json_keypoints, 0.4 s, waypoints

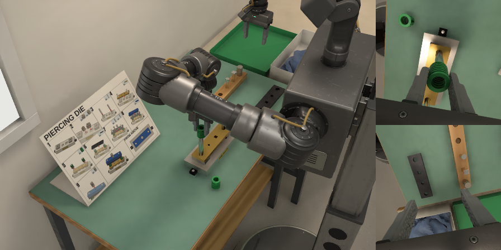R 391 -370 1157, 0 0 -100, 99 -16 0, 70. L 415 64 1034, 0 0 -100, 99 -13 0, 31. Base. Camera -41 1043 2119, 33 -63 -70, -89 -45 -2
{"right": {"points": [390.6, -370.0, 1277.4, 346.2, -363.1, 1157.4, 434.9, -377.1, 1157.4]}, "left": {"points": [415.2, 63.6, 1153.8, 440.3, 60.3, 1033.7, 389.6, 67.0, 1033.8]}, "base": [0.0, 0.0, 0.000]}

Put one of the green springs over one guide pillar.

{"right": {"points": [390.6, -369.8, 1277.5, 346.2, -362.9, 1157.5, 434.9, -376.9, 1157.5]}, "left": {"points": [416.5, 66.2, 1145.6, 436.3, 63.5, 1025.6, 396.3, 68.8, 1025.7]}}
